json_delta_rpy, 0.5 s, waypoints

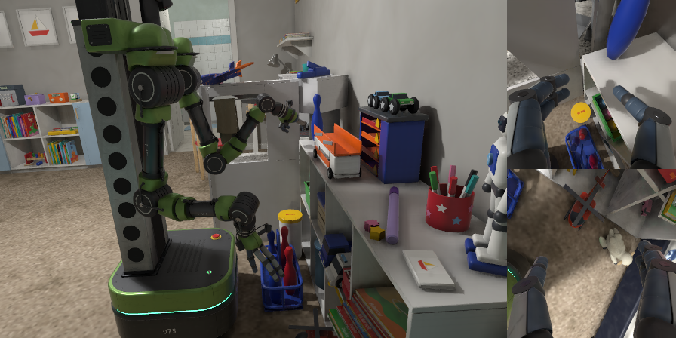R 363 -322 378, 38 -19 -90, 48 -79 37, 126, tips 0 -75 146, 12 74 147, -12 74 147. L 553 330 700, 36 68 -65, 88 -47 -1, 64, tips 0 41 145, 12 -40 146, -12 -40 146. Camera 350 -1197 998, 0 95 -30, 100 -1 -6

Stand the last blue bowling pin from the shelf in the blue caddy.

{"right": {"position": {"x": -0.2, "y": -0.1, "z": 0.1}, "index": {"index_x": 0.0, "index_y": -0.1, "index_z": 0.0}, "middle": {"middle_x": 0.0, "middle_y": -0.1, "middle_z": 0.0}}, "left": {"position": {"x": 105.9, "y": 28.3, "z": 148.6}, "rotation": {"roll": 0.1, "pitch": -0.5, "yaw": 13.2}, "thumb": {"thumb_x": 0.0, "thumb_y": -0.4, "thumb_z": -0.1}, "index": {"index_x": 0.0, "index_y": -0.3, "index_z": 0.0}, "middle": {"middle_x": 0.0, "middle_y": -0.3, "middle_z": 0.0}}}
